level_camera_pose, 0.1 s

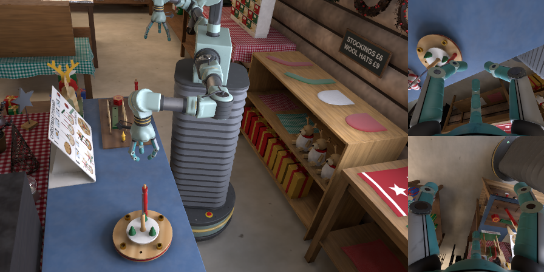R -210 727 2009, 0 100 0, 0 0 -100, 142, tips 0 -82 147, 71 41 147, -71 41 147. L -151 827 977, 1 100 -3, -32 3 95, 37, tips 0 26 147, 23 -13 147, -23 -14 146. Base. Camera 1066, 6 59 81, 99 -10 0
R448682752500600500500500400142t500500500i500500500m500500500 L462707494501600497468503595037t500500500i500500500m500500500 B500500500

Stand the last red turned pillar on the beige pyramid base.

R447682752 L458706513500600498485502599037m500501500
